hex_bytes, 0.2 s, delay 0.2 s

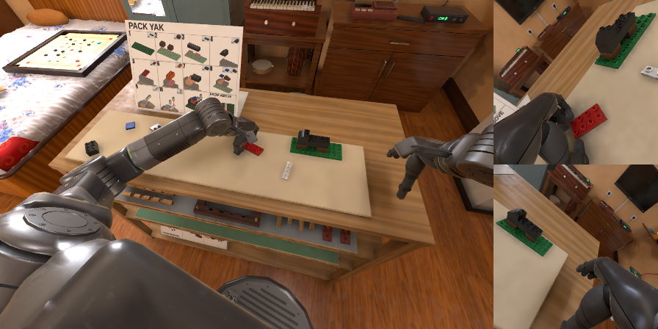R 343 422 276, 0 100 0, 24 0 97, 96, tips 15 -12 123, 21 106 124, 4 106 125, -13 107 122, -28 104 102. L -19 526 461, 0 100 0, -59 0 -81, 23, tips 16 -21 106, 17 -73 107, 6 -44 74, -10 -40 66, -21 -39 60. Base. Head 28 50. Camera 533, -3 81 59, 100 4 0

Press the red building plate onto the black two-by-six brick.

800800800800800800000800800800800800800800800800800800800800800800800800800800800800D5F8067DF7FF806819800800800800800800800800800800800800800800800
